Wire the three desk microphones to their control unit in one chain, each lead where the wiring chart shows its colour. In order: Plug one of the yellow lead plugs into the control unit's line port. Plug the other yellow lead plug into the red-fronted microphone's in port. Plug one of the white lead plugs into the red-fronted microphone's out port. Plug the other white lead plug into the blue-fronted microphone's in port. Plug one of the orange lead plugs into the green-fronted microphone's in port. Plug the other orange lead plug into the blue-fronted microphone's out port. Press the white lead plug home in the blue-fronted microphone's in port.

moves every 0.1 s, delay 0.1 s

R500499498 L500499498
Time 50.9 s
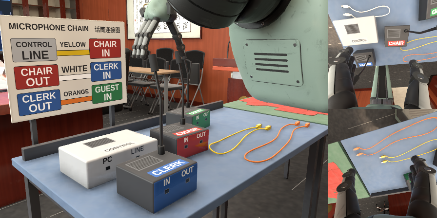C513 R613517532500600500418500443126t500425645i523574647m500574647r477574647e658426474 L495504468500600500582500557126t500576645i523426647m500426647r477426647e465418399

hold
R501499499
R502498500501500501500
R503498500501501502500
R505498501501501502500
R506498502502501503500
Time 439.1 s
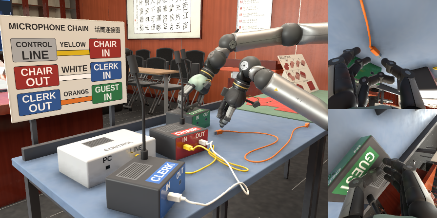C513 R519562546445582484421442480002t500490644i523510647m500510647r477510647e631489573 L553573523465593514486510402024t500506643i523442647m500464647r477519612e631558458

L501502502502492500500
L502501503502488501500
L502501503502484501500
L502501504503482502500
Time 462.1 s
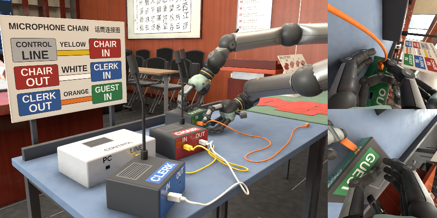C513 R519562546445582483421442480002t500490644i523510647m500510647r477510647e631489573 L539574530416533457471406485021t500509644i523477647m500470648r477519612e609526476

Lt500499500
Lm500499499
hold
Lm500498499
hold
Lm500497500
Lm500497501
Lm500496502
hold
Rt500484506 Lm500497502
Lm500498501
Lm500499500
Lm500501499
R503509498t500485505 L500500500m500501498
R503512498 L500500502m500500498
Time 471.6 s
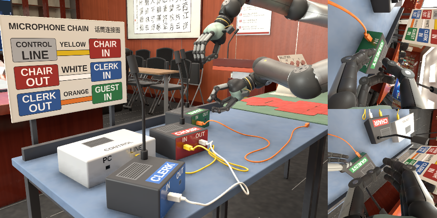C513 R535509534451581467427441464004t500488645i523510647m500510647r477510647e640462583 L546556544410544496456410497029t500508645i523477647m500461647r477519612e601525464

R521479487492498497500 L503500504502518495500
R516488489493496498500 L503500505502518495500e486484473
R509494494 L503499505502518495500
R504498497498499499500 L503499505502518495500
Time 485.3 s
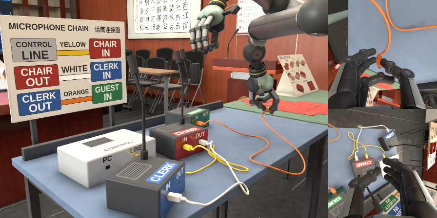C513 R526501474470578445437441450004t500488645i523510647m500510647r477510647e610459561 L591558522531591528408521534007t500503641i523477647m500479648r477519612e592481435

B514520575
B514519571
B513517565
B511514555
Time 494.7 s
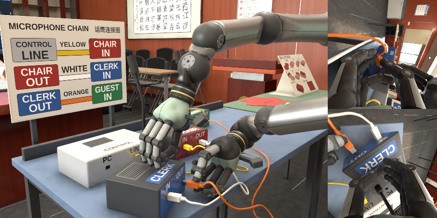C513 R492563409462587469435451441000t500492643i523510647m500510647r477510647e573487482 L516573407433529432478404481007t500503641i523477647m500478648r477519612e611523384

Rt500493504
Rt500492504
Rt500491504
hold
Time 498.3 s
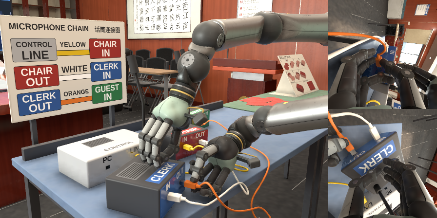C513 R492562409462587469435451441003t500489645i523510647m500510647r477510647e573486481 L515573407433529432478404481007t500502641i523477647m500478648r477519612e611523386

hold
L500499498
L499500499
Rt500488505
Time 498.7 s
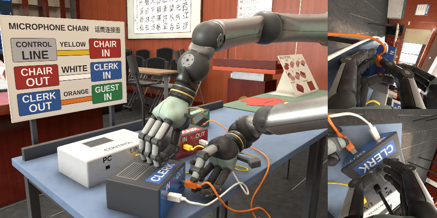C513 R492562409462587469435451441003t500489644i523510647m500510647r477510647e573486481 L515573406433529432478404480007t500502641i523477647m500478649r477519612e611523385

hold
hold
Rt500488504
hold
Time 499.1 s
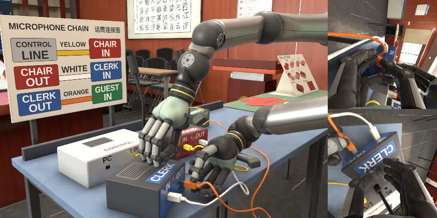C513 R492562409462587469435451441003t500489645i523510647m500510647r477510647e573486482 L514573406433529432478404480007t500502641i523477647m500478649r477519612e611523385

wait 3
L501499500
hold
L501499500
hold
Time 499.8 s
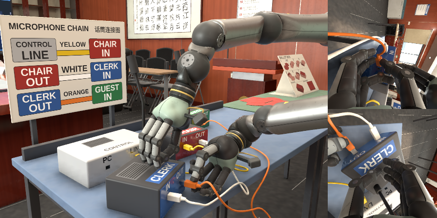C513 R492562409462587469435451441003t500489644i523510647m500510647r477510647e573486482 L515573407433529432478404480007t500502641i523477647m500478649r477519612e611523385

L500500501
hold
hold
L499501500
L498500500
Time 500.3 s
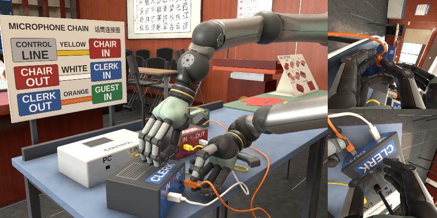C513 R492562409462587469435451441003t500489644i523510647m500510647r477510647e573486482 L515573407433529432478404480007t500502641i523477647m500478649r477519612e611523386

L498500501
L499499501
hold
hold
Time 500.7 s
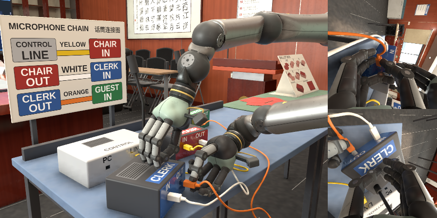C513 R492562409462587469435451441003t500489644i523510647m500510647r477510647e573486481 L514573407433529432478404480007t500502641i523477647m500478649r477519612e611523387

hold
L499500500
L498500500
L497499501
L497499501
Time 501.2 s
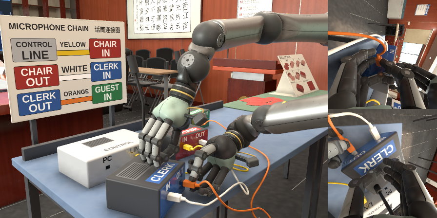C513 R492562409462587469435451441003t500489644i523510647m500510647r477510647e573486481 L514573407433530432478404481007t500502641i523477647m500478648r477519612e611523387

L497500500
L497500500
hold
hold
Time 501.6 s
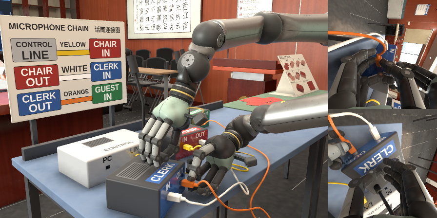C513 R492562409462587469435451441003t500489644i523510647m500510647r477510647e573487481 L513573408433530432478404481007t500502640i523477647m500478648r477519612e610522388

L498500499
hold
hold
hold
Rt500487505 L498500500
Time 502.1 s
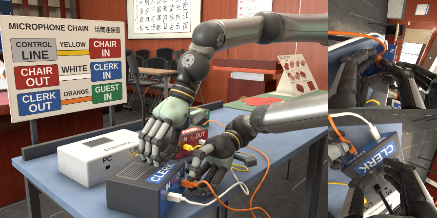C513 R492562409462587469435451441003t500489644i523510647m500510647r477510647e573487481 L513573408433530432478405481007t500502640i523477647m500478648r477519612e610522388

L498500501
hold
L497500501
Rt500487504 L497500501
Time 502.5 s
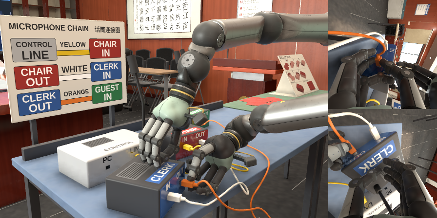C513 R492562409462587469435451441003t500489644i523510647m500510647r477510647e573487481 L513573408433530432478404481007t500502640i523477647m500478649r477519612e610522388

hold
hold
hold
Lt500506503m500488500
Lt500509504m500489500
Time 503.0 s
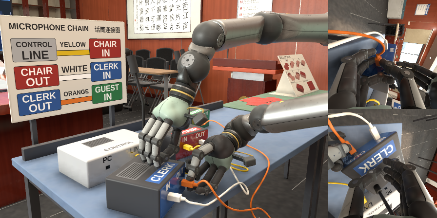C513 R492562409462587469435451441003t500489644i523510647m500510647r477510647e573487481 L512573408433530432478404481007t500501640i523477647m500477649r477519612e610522389

Lt500511505m500488500
Lt500504502m500494500
Lt500498500m500500501
Rt500488505 Lt500496498m500503500r500501500
Lt500496498
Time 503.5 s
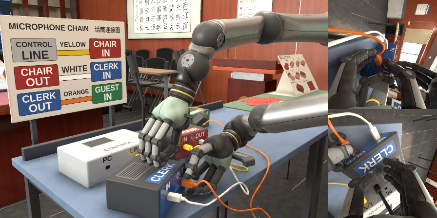C513 R492562409462587469435451441003t500489644i523510647m500510647r477510647e573486481 L512573408433529432478404480026t500509644i523477647m500465649r477520612e610522389

hold
Lm500501500
Lm500501500r500500499
hold
Lr500499499
L501500499
R502508500 L504500496501501500500r500499500
R502507500 L508501493502501500500r500499501
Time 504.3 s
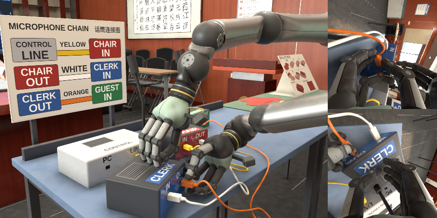C513 R492562409462587469435451441003t500490644i523510647m500510647r477510647e573486482 L512573408432530432478404480019t500506642i523477647m500469649r477519611e610522389

Rt500487504 L509502492502501500500t500501501m500500499r500500501
L509503495m500499499
L506502497501501500500t500502502m500499499
Lt500502502
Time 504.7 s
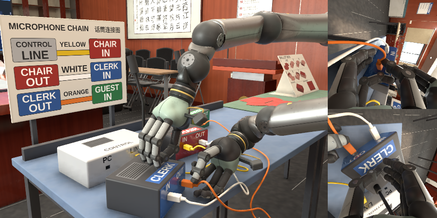C513 R492562409462587469435451441003t500489645i523510647m500510647r477510647e573486482 L516574406431531434477405478020t500507643i523477647m500469648r477519612e611523382

Lt500501501m500497499
Rt500488504 Lt500499500m500496499
Lm500494499
Lm500493500
Lm500492501
Lm500491502
Lm500492502
hold
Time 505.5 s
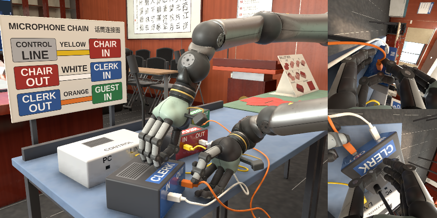C513 R492562409462587469435451441003t500489644i523510647m500510647r477510647e573486482 L516573405431531435478405478022t500507644i523477647m500467647r477519612e612523381

R502508500t500489504 Lm500494501
R502509501 Lm500496501
R502510501 Lm500497500
Lm500498499
Rt500488504 Lm500498498
L500501501m500497498
Rt500487504 Lt500499499m500496497
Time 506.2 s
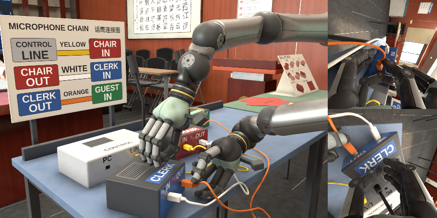C513 R492562409462587469436451441002t500490644i523510647m500510647r477510647e573487482 L516574405431531435477405478021t500507644i523477647m500468648r477519612e612523381

Lt500496498m500511500
Lm500507503
Lt500497498m500506503
Rt500486505 L500500499t500495497
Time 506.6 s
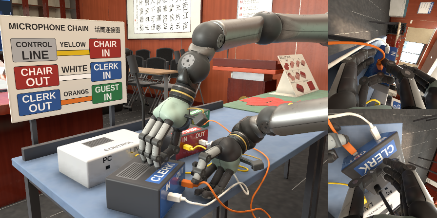C513 R492562409462587469435451441002t500490643i523510647m500510647r477510647e573487482 L516574406431532435477405478013t500505643i523477647m500474647r477519612e612523382

Lt500493495
Lt500492495
hold
Rt500486506
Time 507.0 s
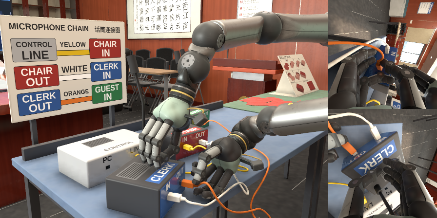C513 R492562409462587469435451441002t500490643i523510647m500510647r477510647e573487482 L516574406431531435477405478008t500502641i523477647m500476648r477519612e612523382

Rt500485506 Lt500496499
Lt500498501
Lt500500502
Lt500502503
Lt500504503
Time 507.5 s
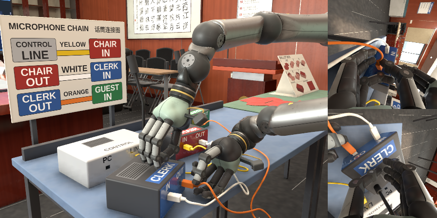C513 R492562409462587469436451442003t500490644i523510647m500510647r477510647e573487482 L516574406431531435477405478008t500502642i523477647m500476648r477519612e612523382

Lt500504502
Lt500504500
Lt500503499
hold
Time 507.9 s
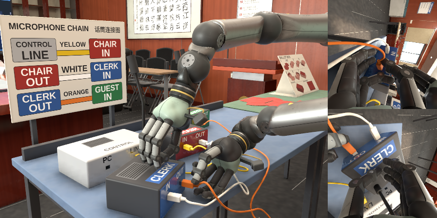C513 R492562409462587469436451442002t500490644i523510647m500510647r477510647e573487482 L516574406431531435477405478012t500506644i523477647m500476648r477519612e612523382

Lt500502500
Rt500485505 Lm500512498
hold
Lt500501500
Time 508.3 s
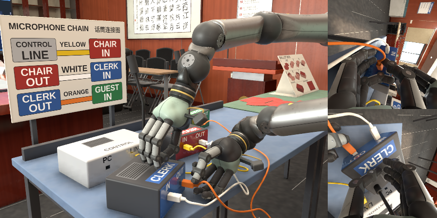C513 R492562409462587469435451442003t500490644i523510647m500510647r477510647e573487482 L516574406431531435477405478008t500508643i523477647m500482648r477519612e612523382

Lm500509499
Lt500501500m500512498
Lt500502500m500512497
Lm500514495
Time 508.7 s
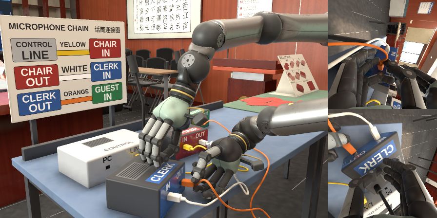C513 R492562409462587469436451442003t500490644i523510647m500510647r477510647e573487482 L516574406431531435477405478005t500510644i523477647m500487648r477519612e612523382

Lt500501499m500513494
Lt500501499m500511495
Lt500502499m500509495
hold
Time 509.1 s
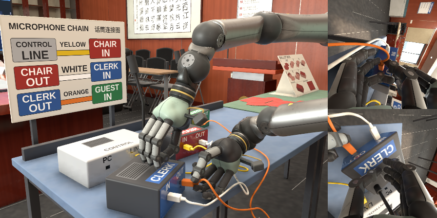C513 R492562409462587469435451441003t500490644i523510647m500510647r477510647e573486482 L516574406431532435477405478006t500513644i523477647m500490647r477519612e612523382

Lm500499500
L500498500500500500500m500498500
Lm500498500
L500500500m500501499
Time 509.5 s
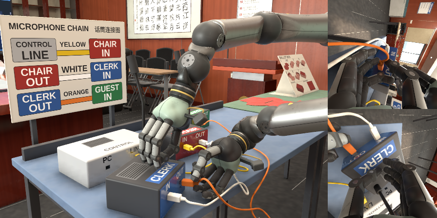C513 R492562409462587469435451441003t500490644i523510647m500510647r477510647e573486482 L516574406431532435477405478010t500514643i523477647m500486647r477519612e612523382

Lm500495499
Lm500493500
Lm500492500
Lm500497501
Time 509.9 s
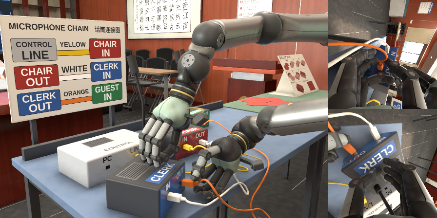C513 R492562409462587469436451442003t500490644i523510647m500510647r477510647e573487482 L516574406431532435477405478015t500514643i523477647m500481647r477519612e612523382

Lm500501500
Rt500484505 Lm500503500
hold
Lm500502500
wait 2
Lt500490500
Lt500487498
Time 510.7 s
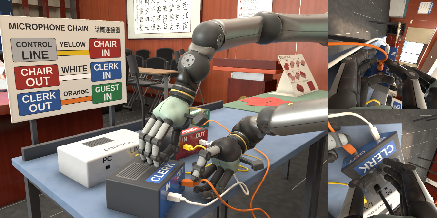C513 R492562409462587469436451442003t500490644i523510647m500510647r477510647e573487482 L516574406431532435477405478014t500514643i523477647m500482647r477519612e612523382

hold
Lt500493497
Lt500491496m500502499
Lt500489494m500503498
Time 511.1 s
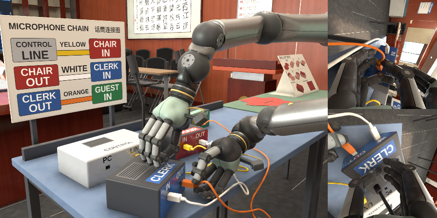C513 R492562409462587469436451442003t500490644i523510647m500510647r477510647e573487482 L516574406431531435477405478006t500504642i523477647m500481647r477519612e612523382

Lt500489493m500505497
Lm500506497
Lm500509497
Lt500493496m500510497
hold
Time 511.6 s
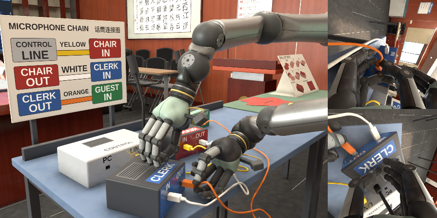C513 R492562409462587469436451442003t500489644i523510647m500510647r477510647e573487482 L516574405431531435477405478002t500500640i523477647m500480646r477519612e612523382

hold
L500500500
hold
L499499499
L498499498
Rt500485505 L497499499
L497499500t500502501m500503501
L496499500t500504502m500504501
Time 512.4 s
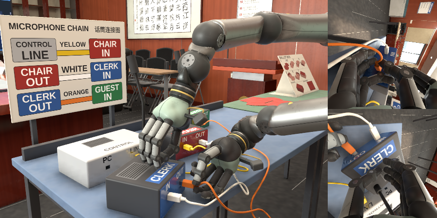C513 R492562409462587469436451442003t500490644i523510647m500510647r477510647e573487482 L515573405431532435477405478002t500499639i523477647m500480646r477519612e612523382

Lt500505503m500507500
L496499501t500505503m500509499
Lm500511497
Lm500511496
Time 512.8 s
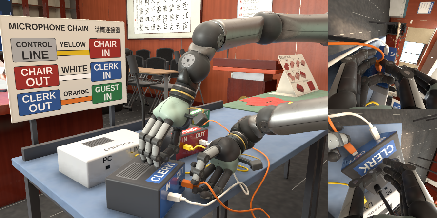C513 R492562409462587469436451442003t500490644i523510647m500510647r477510647e573487482 L515573405431532434477405479005t500503642i523477647m500481648r477519612e611523382

hold
hold
L497499502
L496498503
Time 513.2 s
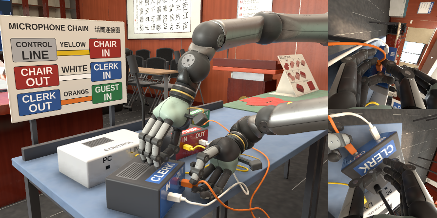C513 R492562409462587469436451442003t500490644i523510647m500510647r477510647e573487482 L515573405432532434477405479005t500506643i523477647m500483647r477519612e611523382

L495498503
L494498504
L495499504
L496499504
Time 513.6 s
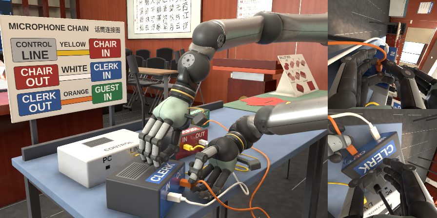C513 R492562409462587469436451442003t500490644i523510647m500510647r477510647e573487482 L514573405432532434477405479005t500506643i523477647m500483647r477519612e611522383

hold
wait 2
L496499504
L495499504
L494499505t500493497m500498500
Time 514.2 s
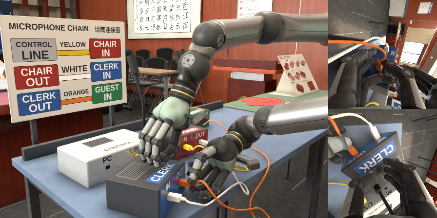C513 R492562409462587469436451442003t500489644i523510647m500510647r477510647e573487482 L513574405432531434477405479005t500506643i523477647m500483647r477519612e611522384

Lt500489494m500497499
Lt500486491m500498498
Lt500485490m500504497
Lt500486491m500510497
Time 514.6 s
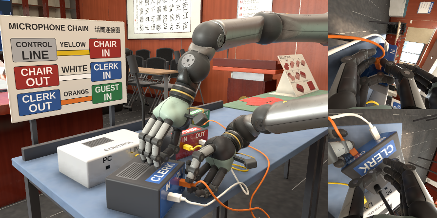C513 R492562409462587469436451442003t500490644i523510647m500510647r477510647e573487482 L512573406431531434477405478008t500502641i523477647m500477647r477519612e611522386

Lt500487493m500514497
hold
hold
L501502501
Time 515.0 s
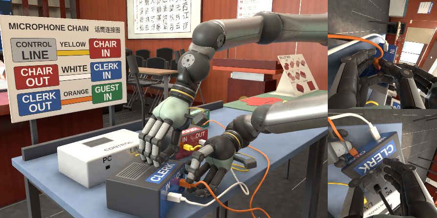C513 R492562409462587469436451442003t500490644i523510647m500510647r477510647e573487482 L512573406431531434477405478007t500500640i523477647m500476647r477519612e611522385

L502502500t500502501m500509499
L502502499t500503501
L503501498t500504502
L502500497
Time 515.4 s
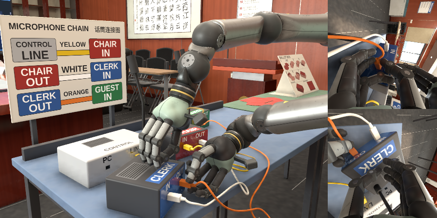C513 R492562409462587469436451442003t500490644i523510647m500510647r477510647e573487482 L512573406431532435477405478009t500504642i523477647m500478648r477519612e611522385

L502500497t500499500
Lt500495498
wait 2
L500500500
L498500501
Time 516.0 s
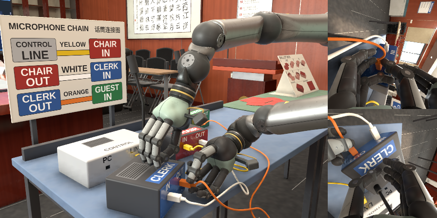C513 R492562409462587469436451442003t500490644i523510647m500510647r477510647e573487482 L513573406431532435477405478009t500505643i523477647m500479648r477519612e611522384

L497500502
L497501503
hold
Lt500495497
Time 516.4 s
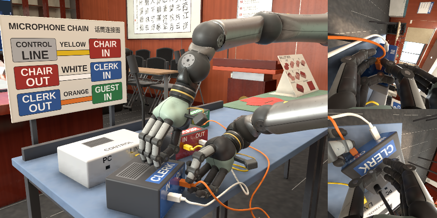C513 R492562409462587469436451442003t500490644i523510647m500510647r477510647e573487482 L512573406431531434477405478008t500505643i523477647m500478648r477519612e611522385

Lt500492495m500507499
Lt500490493
Lt500488493
Lt500488493
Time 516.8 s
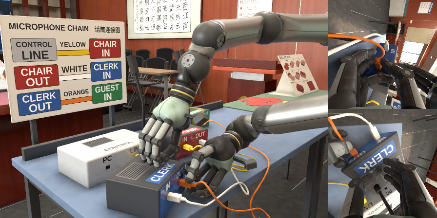C513 R492562409462587469436451442003t500490644i523510647m500510647r477510647e573487482 L512573406431531434477405478008t500503641i523477647m500478648r477519612e611522386

Lt500487492
Lt500485491m500513498
Rt500485504 Lt500483490
Lt500482490
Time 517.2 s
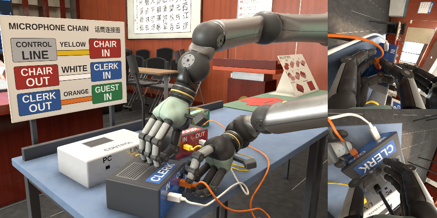C513 R492562409462587469436451442003t500490644i523510647m500510647r477510647e573487482 L512573406431531434477405478007t500501640i523477647m500477649r477519612e611522386

Lt500481489
Rt500485505
hold
hold
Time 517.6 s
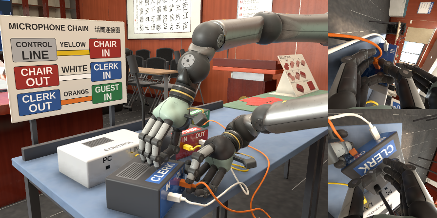C513 R492562409462587469436451442003t500489643i523510647m500510647r477510647e573487482 L512573406431531434477405478005t500499640i523477647m500476650r477519612e611522386

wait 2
L501502501
hold
Rt500485506 L501501499
L502501499
L503501498
L504501498
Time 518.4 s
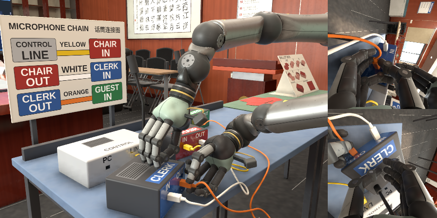C513 R492562409462587469436451442003t500490644i523510647m500510647r477510647e573487482 L512573406431532435477405478005t500498640i523477647m500475651r477519612e611522385

hold
hold
hold
L501500499
L500500499
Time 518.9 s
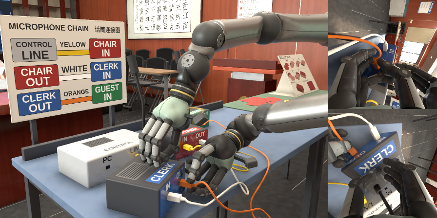C513 R492562409462587469435451442003t500490644i523510647m500510647r477510647e573487482 L512572406431532435478405478005t500497640i523477647m500474651r477519612e611522384

L499499499
L498500500
L497500501
L497500502
